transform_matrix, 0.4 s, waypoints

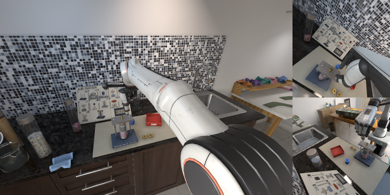R 633 115 234, 0 -1 -100, 99 11 0, 12, tips 21 42 177, 22 89 178, 9 62 106, -14 57 94, -30 55 85. Camera 30 136 618, 86 -20 -46, -23 -97 0
matrix: -0.107 0.994 -0.003 0.633 0.994 0.107 -0.010 0.115 -0.009 -0.004 -1.000 0.234; gripper: 0.012; thumb: 0.021 0.042 0.177; index: 0.022 0.089 0.178; middle: 0.009 0.062 0.106; ring: -0.014 0.057 0.094; little: -0.030 0.055 0.085

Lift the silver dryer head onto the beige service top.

matrix: -0.109 0.994 0.000 0.636 0.994 0.109 -0.001 0.143 -0.001 0.000 -1.000 0.215; thumb: 0.021 0.043 0.176; index: 0.021 0.090 0.178; little: -0.030 0.056 0.085
